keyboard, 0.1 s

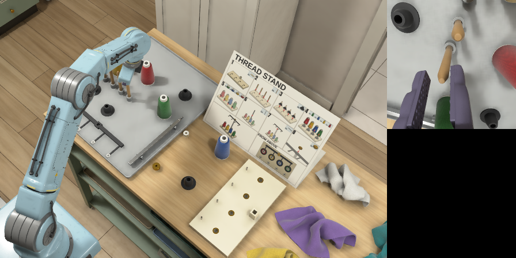R -210 1330 1072, -24 97 5, 20 0 98, 24. Base. Camera 1464, 2 84 54, 100 -2 0

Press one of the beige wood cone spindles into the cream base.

> f11
